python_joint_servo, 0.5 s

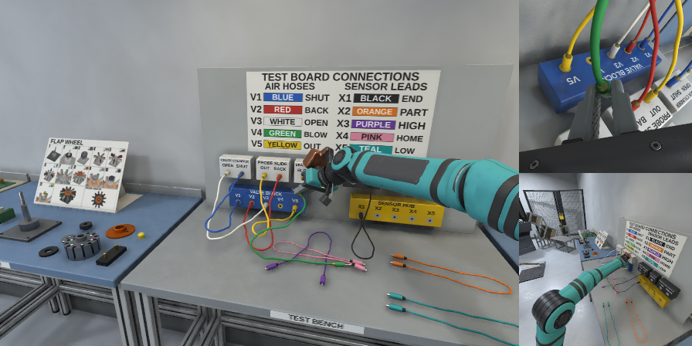R joints -27 15 85 35 35 -15, 841 475 162, 50 62 -60, -48 78 41, 13. Base. Camera -131 469 563, 94 14 -33, 14 -99 -1
arm.servo_j([-0.467, 0.260, 1.486, 0.615, 0.603, -0.258])
arm.gripper.move(0.013)
base.move(0.000, 0.000, 0.000)

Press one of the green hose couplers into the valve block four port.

arm.servo_j([-0.536, 0.273, 1.562, 0.301, 0.336, 0.371])
arm.gripper.move(0.000)
